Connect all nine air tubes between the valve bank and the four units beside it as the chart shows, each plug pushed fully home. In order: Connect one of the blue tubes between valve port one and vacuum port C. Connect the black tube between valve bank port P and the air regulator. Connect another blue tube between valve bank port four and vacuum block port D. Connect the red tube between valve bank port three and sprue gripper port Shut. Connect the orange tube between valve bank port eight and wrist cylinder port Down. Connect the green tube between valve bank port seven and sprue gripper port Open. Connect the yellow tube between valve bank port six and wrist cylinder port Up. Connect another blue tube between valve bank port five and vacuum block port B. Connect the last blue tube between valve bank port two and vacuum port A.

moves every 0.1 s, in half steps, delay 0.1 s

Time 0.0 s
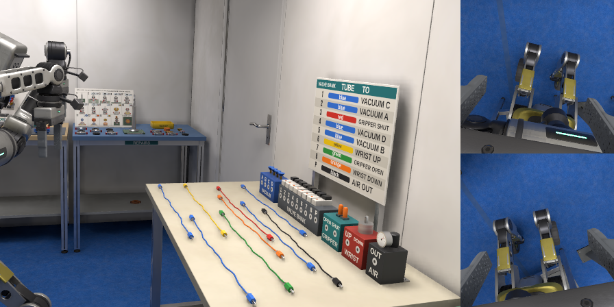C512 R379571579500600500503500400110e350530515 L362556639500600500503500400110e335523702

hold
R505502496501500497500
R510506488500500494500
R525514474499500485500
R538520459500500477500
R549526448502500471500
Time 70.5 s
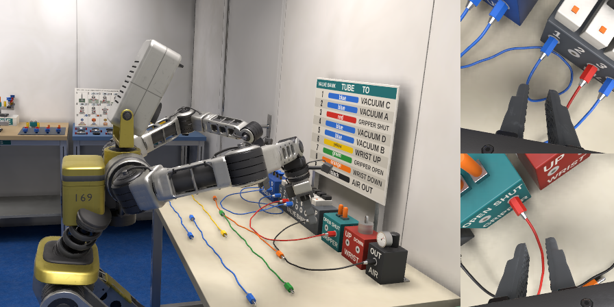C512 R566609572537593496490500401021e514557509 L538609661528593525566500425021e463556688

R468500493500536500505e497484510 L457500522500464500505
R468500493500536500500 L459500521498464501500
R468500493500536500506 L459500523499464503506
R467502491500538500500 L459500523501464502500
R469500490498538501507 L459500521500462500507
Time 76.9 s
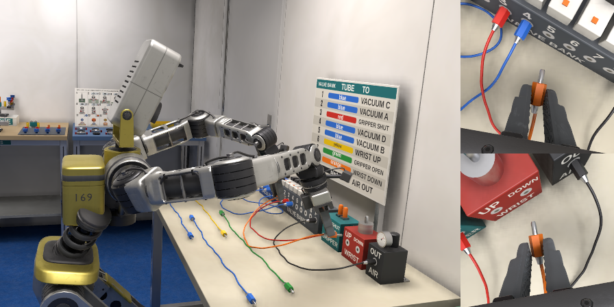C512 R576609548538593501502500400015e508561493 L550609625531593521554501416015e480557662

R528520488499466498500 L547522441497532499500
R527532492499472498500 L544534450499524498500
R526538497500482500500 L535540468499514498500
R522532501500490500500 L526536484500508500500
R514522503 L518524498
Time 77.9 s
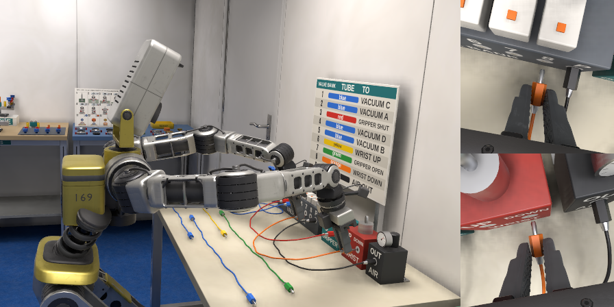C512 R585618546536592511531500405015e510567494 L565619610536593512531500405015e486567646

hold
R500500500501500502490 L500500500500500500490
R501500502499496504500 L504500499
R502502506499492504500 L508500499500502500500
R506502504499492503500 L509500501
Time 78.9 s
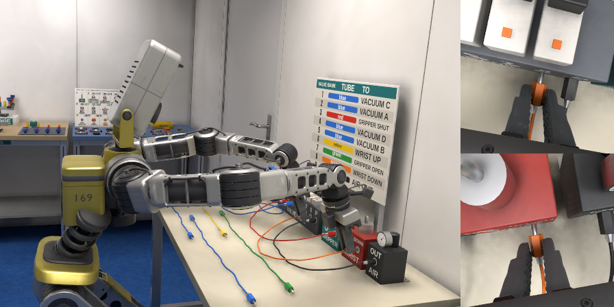C512 R587619547533594512535500406014e511567497 L568619611535593512530501405015e487568643

R515500505 L514500503
R515500507 L517500505
R515498505 L516498503
R517498507 L518498504
R520498508502500495500 L521498505500502494500
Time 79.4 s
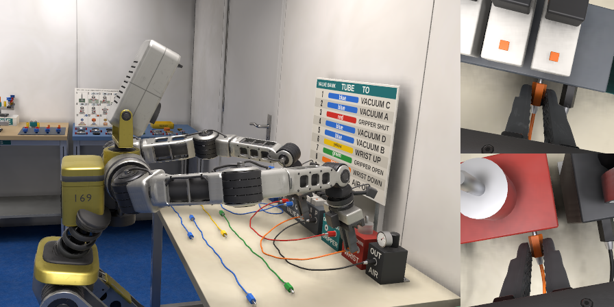C512 R589618547532594512535500406015e513567500 L569619612534593512530501405015e487570640

hold
L514498503
R506500504 L509498501
R503500503501500497500 L504500501499500498500
R498500501 L499500498
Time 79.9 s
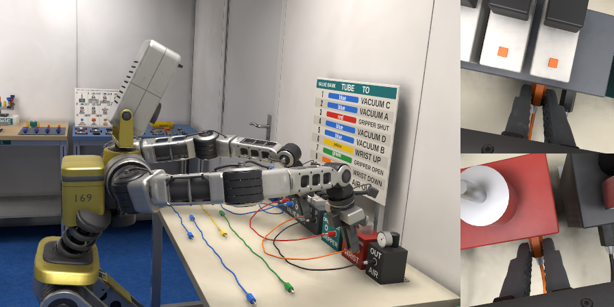C512 R590618548533594512534500406015e513567500 L570619612535593512530501405015e487570639

R496500501 L497500499
hold
R496500501
hold
R500500500500500500500
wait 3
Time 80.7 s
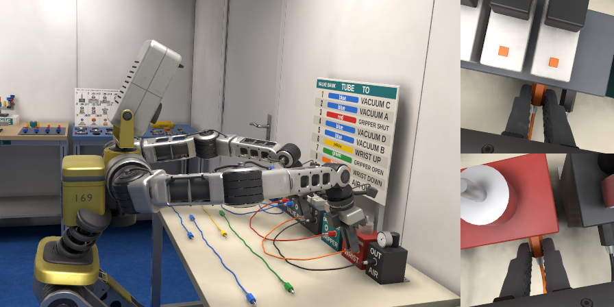C512 R590619548534593512534500406015e513567499 L570619612536593511530500405015e487570641

hold
R498500501500500500510 L497500499500500500510
R498500501500500500506 L497500499500500500506
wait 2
R497492497 L497494499
R490480495501498502500 L491480499
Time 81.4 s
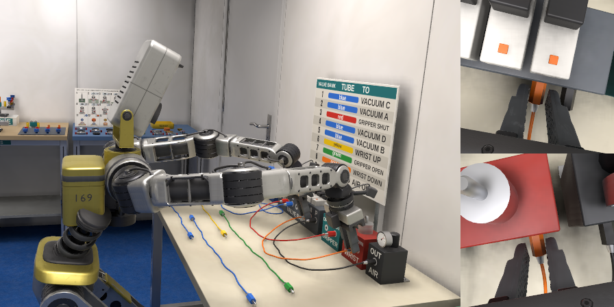C512 R590619548534593512534500406021e513567499 L570619612536593511530500405021e487570641

R480468490501504502500 L477466500500496500500
R463462481500516500500 L458456507500484500500
R453464476500526500500 L443460512501474502500
R452478473500532500500 L440474517501466502500
R456492473500536500500 L444490520500462500500
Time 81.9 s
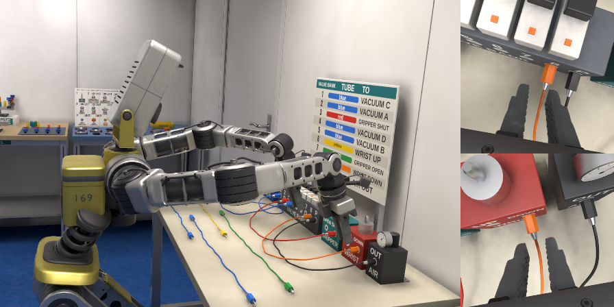C512 R583611544535593509524500403021e508563493 L562611613535593515539500408021e485562648

R458498473500538500500 L445496520500462500500
R459498474500536500500 L447498517500462500500
R460500476500536500500 L449500516501462502500
R460500476501538502505 L449500518501462502505
R461500476501538502500e484494485 L449500518500462500500
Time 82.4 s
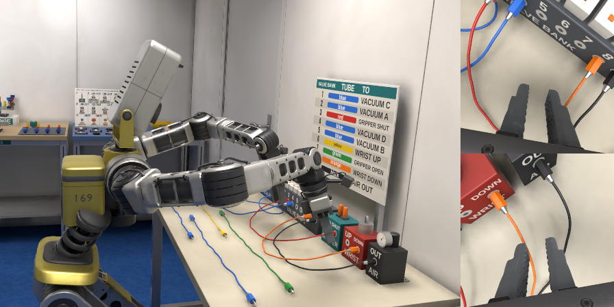C512 R571609537536593497491500400021e503563486 L547609618528593526569500427021e482556655

R461500476500536500508e484494485 L449500516500462500505
R461500476500536500500 L450500516499462503500
R461500476500538500506 L450500516499462503506
R462500478500538500500 L450500516500462500500
R462500478500536500507 L450500516500462500507
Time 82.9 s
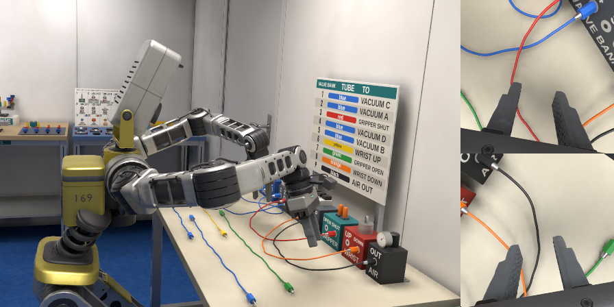C512 R561609531533593485457501410036e499562482 L534609623517593533590500456037e479553660

R462500478500536500500 L451500518501462502500
R462502478498536501507 L453502517501462502507
R462504478498536501500 L452502515500462500500
R464506477500538500506 L452506515500462500506
R464510477500538500500 L454510514500462500500
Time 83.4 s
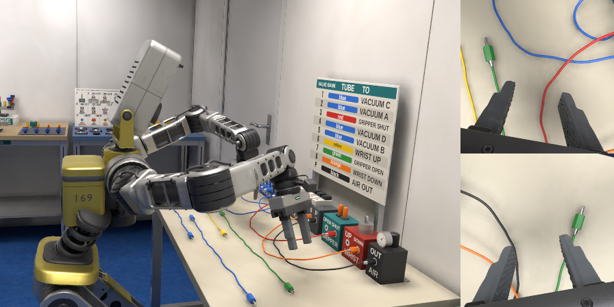C512 R551610525526593474429500429050e496563479 L520610627504593537599500490051e476551665

R465516479501536502504 L456516514501464502503
R468520482501534502500e491500493 L459518515501466502500
R473522484500530500500e493502492 L464520513500470500500e491498516
R478518487500524500500 L472520510500476500500
R484518491498518501500 L481518505500482500500
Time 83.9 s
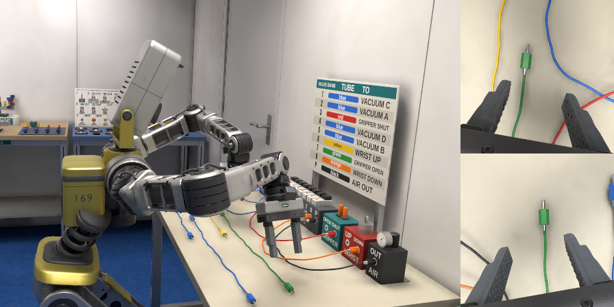C512 R542614519517593467410501456060e494565476 L509614631492593536598500522060e474551670

R492516496500510500500 L490516502500488500500
R497510499500504500500 L496510501500494500500
hold
hold
R500500500
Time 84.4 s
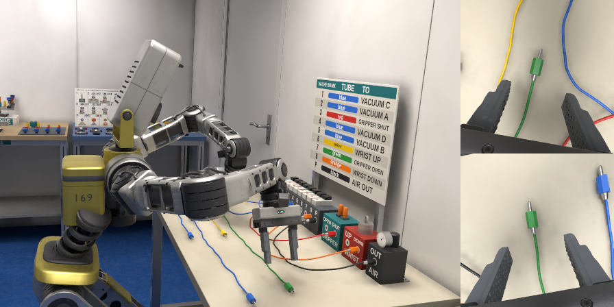C512 R539617518514593466407500464060e493566476 L506617632489593535595500531060e474552671

L500500500
R502502495500502500463 L498502505500500500463
R507504485500504500500 L492506513
R512512474500506500500 L488514521500502500500
R516524469500506500500 L485526529501504502500
R517536470498506501500 L485536529499504503500
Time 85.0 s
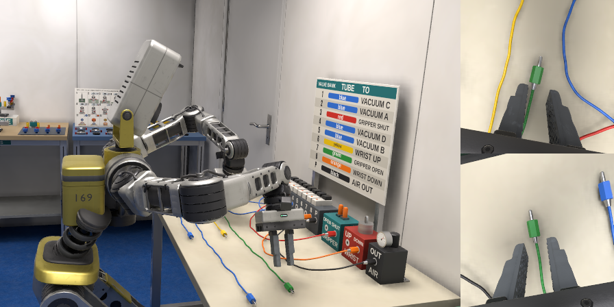C512 R541619514513593465406500467023e493568475 L505619635489593536595500531023e472553674

R513538478 L488538521500504500500
R507536489500502500500 L493536511500502500500
R502530495 L499528503
R501524497 L500522500
R500514500 L500514500
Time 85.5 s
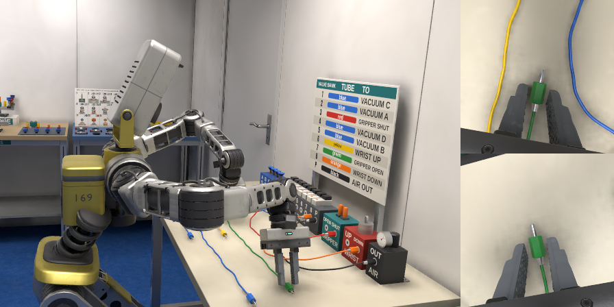C512 R544628510511593464405500470023e492571474 L503628639489593536596501529023e472557678

R500508500 L500508500
hold
hold
R500500500500500500489 L500500500500500500489
hold
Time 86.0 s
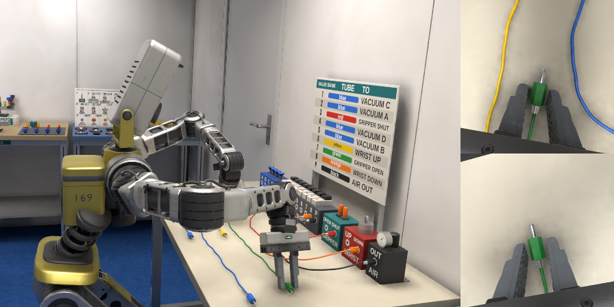C512 R544630510511593464405500470023e492572474 L503630639489593536596500529022e472558678

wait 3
R500500500500500500496
R501498502 L500498500
R502486506 L504486499500502500500
R506468511500496500500 L510470498500504500500
R514446527500486500500 L525448493500512500500
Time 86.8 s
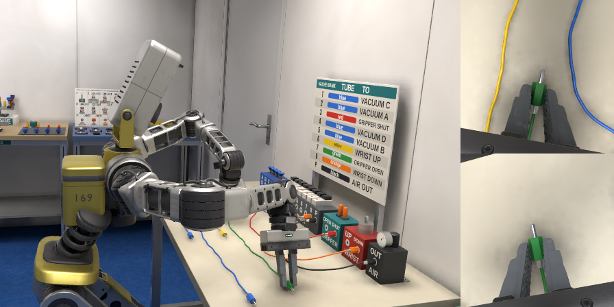C512 R544628511511593464405500469015e493571474 L503628639489593536596500528015e472558678

R521432546500476500500e520462527 L541432490500524500500
R525432559500468500500 L550430486500532500500
R527442563500464500500 L552442485500536500500
R527460564500462500500 L554460485500536500500
R527472564500462500500 L552474485500538500500
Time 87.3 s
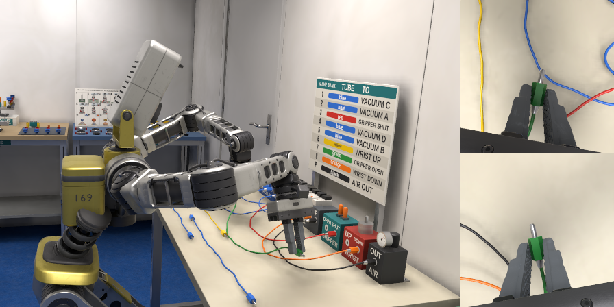C512 R550612524520593469416500446015e498563481 L515612636498593537600501503015e472552673

R527486563500462500500 L550486486500538500500
R524494561500462500500 L550494484499538498500e510498480
R524500561500462500500 L551500482499538498500
R524500561502462499500 L550500484499538498500
R524500561502462499500 L548502485500538500500
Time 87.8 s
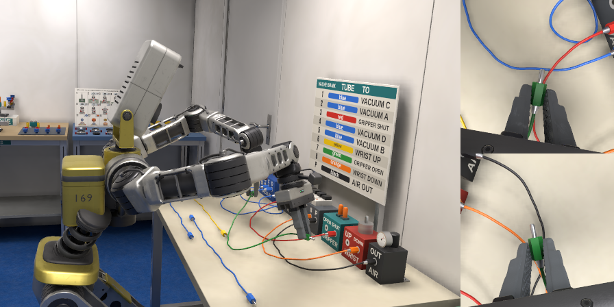C512 R557609541529593477440499420015e504559490 L528609631511593535595501468015e475552667

R522500560500462500500e515490531 L548500485500538500500
R520500561500462500500e516490533 L547500483500538500500
R520500561500462500500e515494531 L545500484499536498500
R520500561502462499500 L544500482499536498500
R519500559502462499500 L544500482500538500500
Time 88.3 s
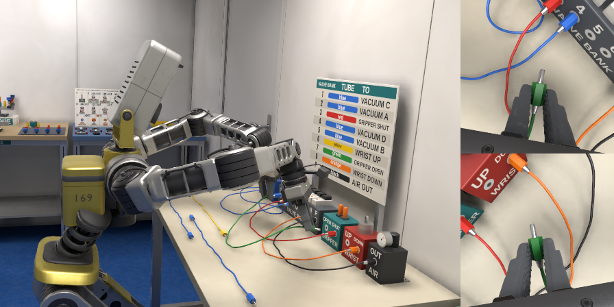C512 R563609557535593489472499404015e509557499 L541609627523593530578501438015e478555663

R517500558500464500500 L543500483500538500500
R515500560500462500500 L542500481499538498500
R515500560499462498500 L540500481499538498500
R512504557502462499500 L537504480500538500500
R510514556502464499500 L536516481500536500500
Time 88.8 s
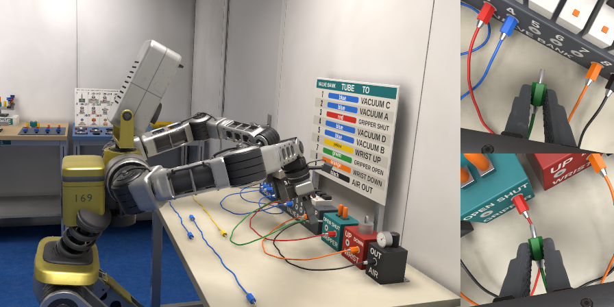C512 R568609574537593502507499400015e513557507 L552609622532593520551500414015e481558660

R511526554500468500500 L536526481500532500500
R514534546500476500500 L531536487500524500500
R516540533500486500500 L527540492500514500500
R515532518500492500500 L521534499499506498500
R512520509 L515520501
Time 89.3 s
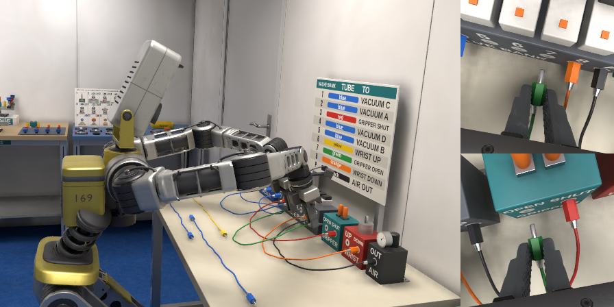C512 R571617585535593510529500404015e517562515 L561617618535593512531501405015e484564656

R507508502 L507508502
L503502501
hold
hold
R500502500500500500490 L501500502501502502490
R503504501 L504502501499504503500
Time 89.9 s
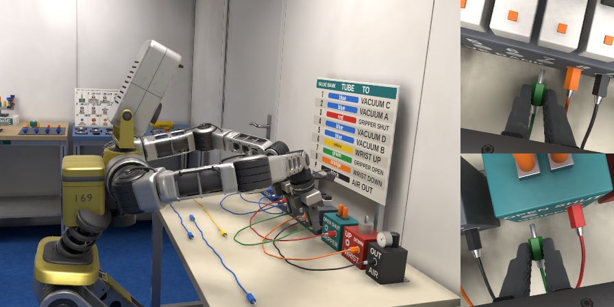C512 R572619586535593511530500405015e518563517 L562619618536593512531500405015e485566655

R505506502500498500500 L509502501
R508504504 L510502503
R510500505 L510500503
R510498505 L509500501
R510500505 L509500501
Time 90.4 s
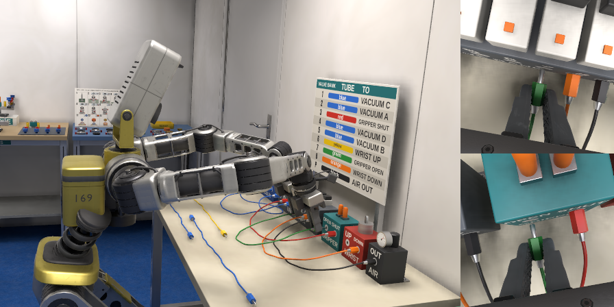C512 R574620586535593511531500405015e519564518 L564620619535593511529500404015e485567654

R512500504 L510500503
R512500504 L510500505
R514500503 L512500504
R516500503 L515500505
R514500503 L517500507501500497500
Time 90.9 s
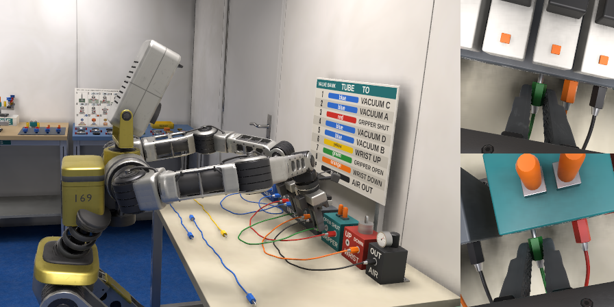C512 R576620587535593511531500405015e519565520 L566619620534593511529500404015e486568652

R517498505501500497500 L517500507
R521498505 L520500508
R521498505502500495500 L520500508
hold
R510498503 L510500503
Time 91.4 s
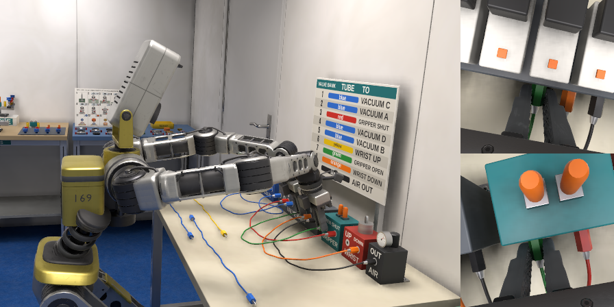C512 R578620588534593511531500405015e520565522 L568619620534593511529501404015e486569649

R504500501 L505500502
R500500500501500497500 L500500500
R497500499 L498500501
L498500501
hold
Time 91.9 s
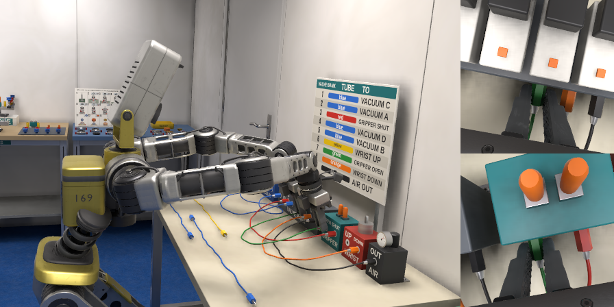C512 R578620588535593511531500405015e520565521 L568619620535593511529500404015e486569651

hold
R497500499500500500510 L497500499501500502510
R497500499500500500506 L497500499501500502506
hold
hold
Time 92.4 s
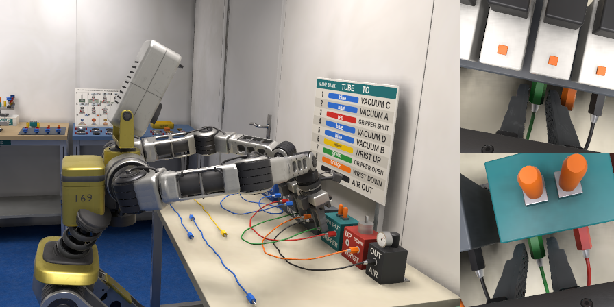C512 R578620588535593512531500405020e519565521 L567619620535593511529501404021e486569651

R497496499 L498496501
R493482498 L492482501
R482470498500504500500e494478494 L479470507500498500500
R464460500500510500500e491470493 L456460526500492500500
R450460503500516500500e489466493 L436462546498484501500
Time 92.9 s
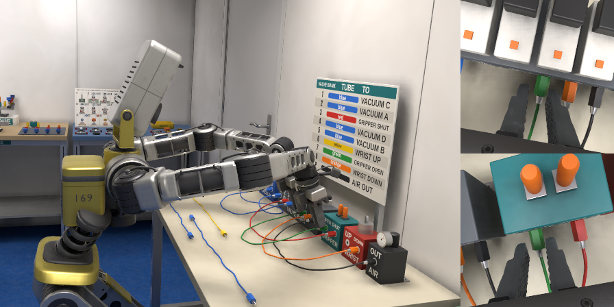C512 R575615587536593511529500404021e519563520 L564615621535593512530501405021e485566653

R445470507500524500500 L427472562498476501500
R443484508500528500500 L421484571500470500500
R442492510501532502500 L421492575500466500500
R440496511501534502500 L421496575501466502500
R440498511498534501500 L419500576501466502500e447482564
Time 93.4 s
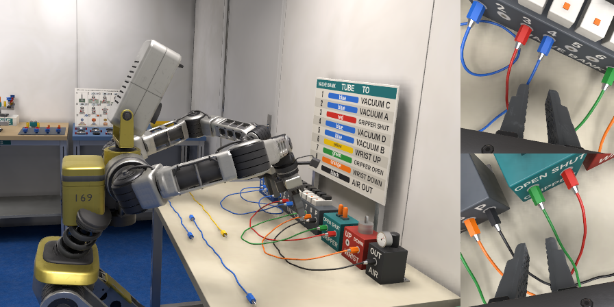C512 R560609589537593502505500400021e516555520 L544609639532593519553500415021e474558674

R441500508498534501503 L419502576501464502503
R442500510500534500500 L419500576501464502500
R442500510500536500504 L421500575501464502504
R442500510500536500500 L421500575500464500500
R441500508500536500506 L419502576500462500506
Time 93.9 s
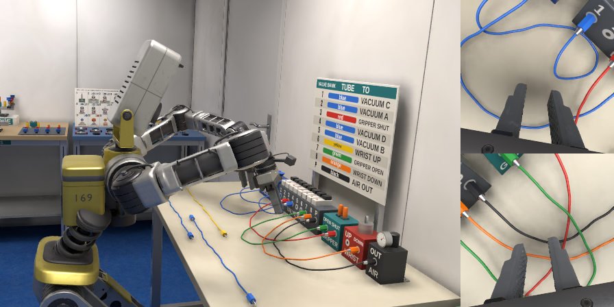C512 R544609592536593489473500404026e515551526 L523609659524593529577500436026e459555691

R441500508501536502500e490480531 L418502574501462502500
R440500511501536502506 L420500573499464503506
R442500510500538500500 L423500575499464503500e426508537
R442500510500538500507 L422500573501462502507
R443500508500536500500 L423500570501462502500
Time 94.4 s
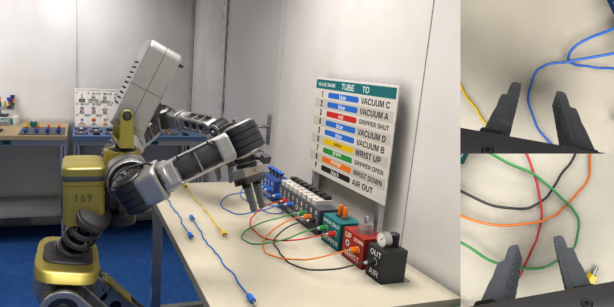C512 R528609595530593478442500419045e513546535 L502609679513593534594500466045e440558704

R443502508500536500506 L424502572500464500506
R444504510500536500500 L424504572500464500500
R444506510501536502506 L425506569501464502506
R446512509501536502500 L427510569501464502500
R448516508500536500503 L430516566503464501503
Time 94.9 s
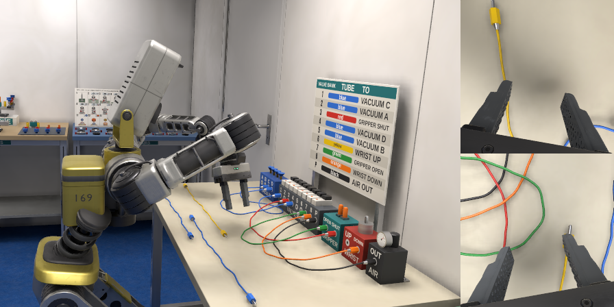C512 R513610597521593470418500442057e511544543 L482610698501593536600500499057e419566711

R450518509500534500500 L434518560503466501500
R458520507500530500500 L444520552500470500500
R468520505500524500500 L457520541500476500500
R478518504501518502500 L470518528501482502500
R488516502501510502500 L484514514501490502500
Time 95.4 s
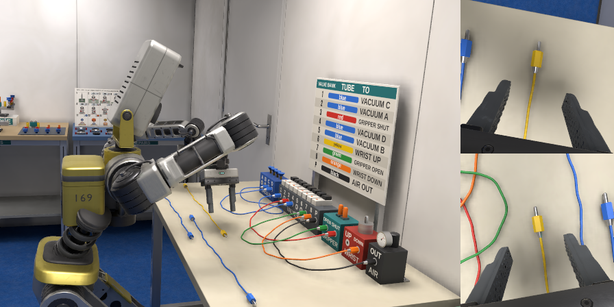C512 R502615599513593465406500467060e510544550 L467615712491593535597500526060e404576712

R496512499500506500500 L494510506500494500500
hold
hold
hold
R505504492500500500463 L497504510500500500463
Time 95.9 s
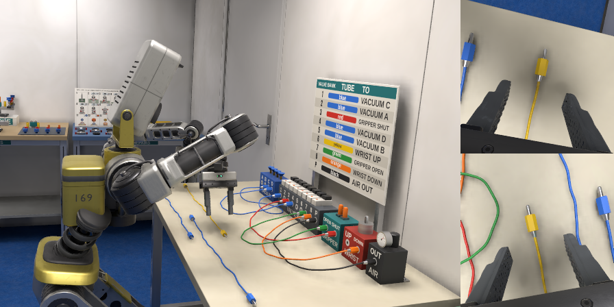C512 R501617599511593464404500471060e510545551 L465617714489593535595500530060e402577712

R508510482 L493510522
R513522476500498500500e508502480 L491522529503500501500
R514532474e510508480 L492532531
R513536478e512514485 L494536525
R508536487e510514492 L495536517
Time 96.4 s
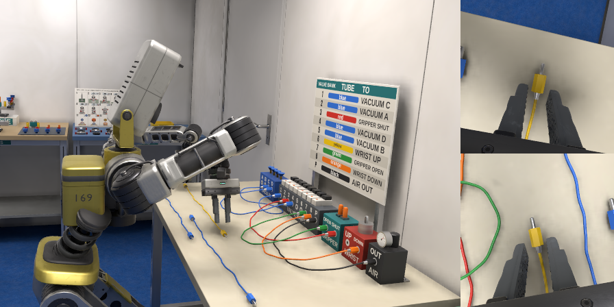C512 R504623594511593464405500470023e511546548 L464623720488593536595500530023e400579711

R504530492 L496532508
R501524497 L499524503
R500516500 L500516500
R500510500 L502510499
hold
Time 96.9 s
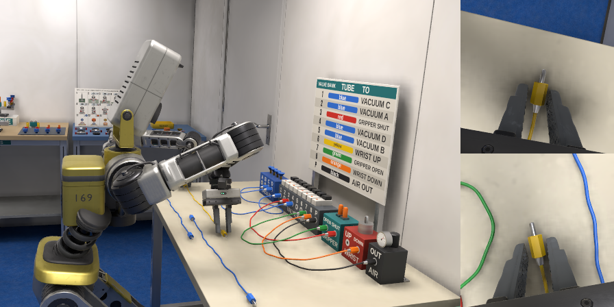C512 R504629593511593464405500470023e513550548 L463629722489593536595500530023e398581711

hold
R501500502501500502489 L500500500500500500489
hold
R500500500
hold
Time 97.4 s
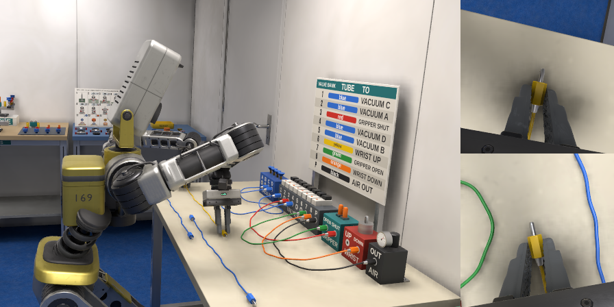C512 R504630593511593465405499470015e514550547 L463630722489593536595500530015e398581711

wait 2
R500498500 L500498500
R504486499500498500500 L505486496500502500500
R512470498500496500500 L514472491500504500500
R527454492500490500500 L532454476500510500500
R542442487499482498500 L550442461500518500500
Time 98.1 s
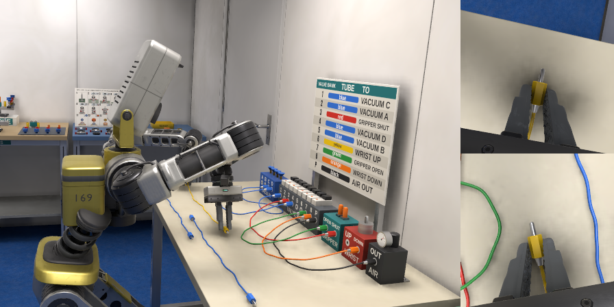C512 R506625592512593465405499468015e513549546 L465626720489593536596500528015e399580711

R551442482499476498500 L564440447500524500500e556448503
R556446480500472500500 L570446441500528500500e563442498
R560456476498468501500 L573454438500530500500e570450494
R563464475500466500500 L576466432498534501500e572454489
R563478475500466500500 L579478429500536500500e574462486
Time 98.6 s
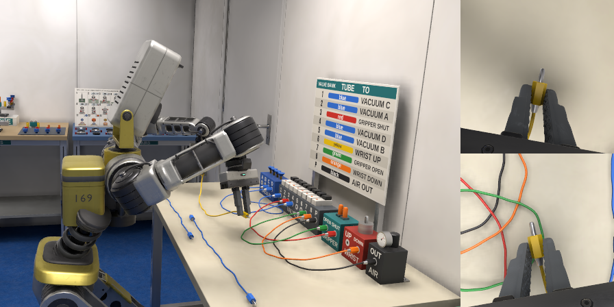C512 R521611587520593469417499445015e512545535 L483611705498592538600500503015e416568711

R565486474499464498500 L581486428499536498500e572468482
R565494474499462498500 L580496427497536499500e574468475
R563498475500462500500 L578498427499538498500
R563500473500464500500 L578500427500538500500
R563502473500464500500 L578502427500536500500
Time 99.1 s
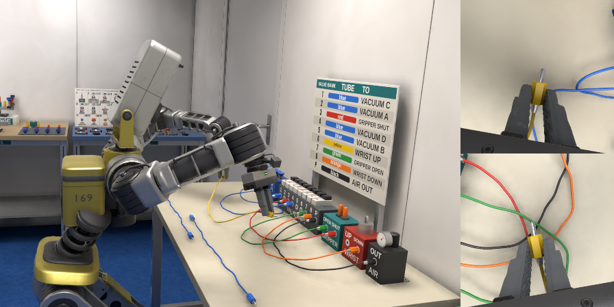C512 R538609580529593478440500420015e513547522 L504609685511593536595500469015e436558706

R561502474500462500500 L575500426499536498500
R560500472499462498500 L575500426499538498500
R558498473499464498500e495512462 L574500427499538498500
R558500473500464500500e493512464 L574500427499536498500
R556498473500462500500 L574500427500536500500
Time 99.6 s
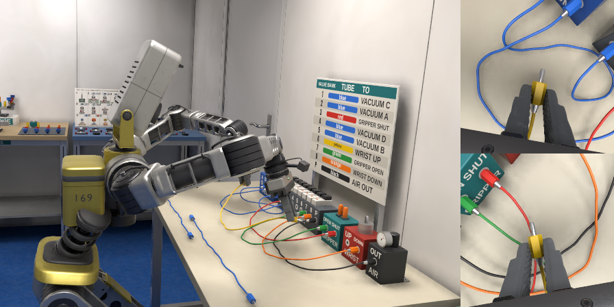C512 R554609572535593489470500405015e512552511 L525609665523593530579500439015e454556695

R556500471500462500500 L573500425500538500500
R555500470500462500500 L570500424499538498500e551500448
R553500470500464500500 L568500422499538498500e545500448
R549502470499464498500 L565502421499536498500
R546508469499464498500 L563508420499536498500
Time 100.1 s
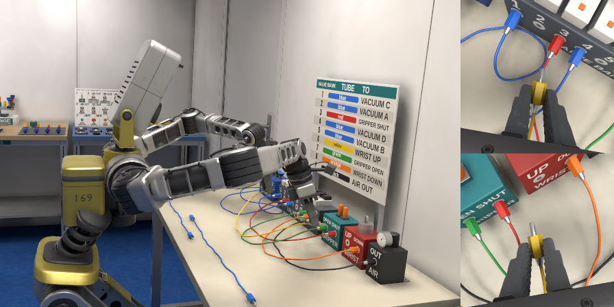C512 R569609564537593501504500400015e511557503 L543609644532593520553500415015e469556681

R544518469500466500500 L558520424500534500500
R539530473500470500500 L552530432500528500500
R532536482500480500500 L543536453499520498500
R526536489500490500500 L531536474499510498500
R518528498 L521528493499504498500
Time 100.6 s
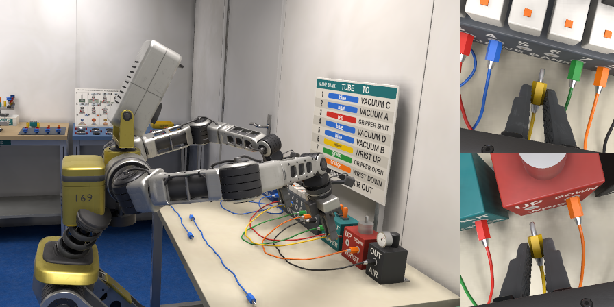C512 R579616557535593511529500404015e511563498 L557616627536593512531500405015e480562666

R511518502499498498500 L513518500
R505508502 L506508504500500500500
hold
L500500500
hold
R500500500500500500490 L500500500500500500490
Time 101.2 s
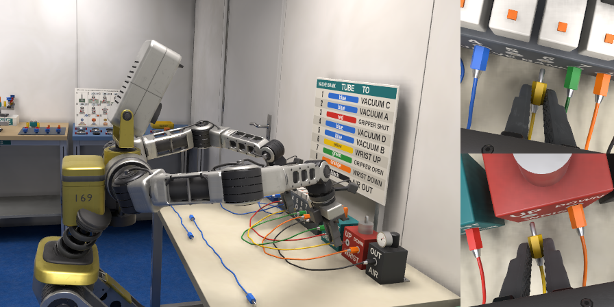C512 R581619558536593511531499405015e512565499 L559619626536593511530500405015e482565664

R503500501 L504500501
R505498502 L507498502
R508498504 L509500501
R510500505 L510500503
R510500505 L511500502
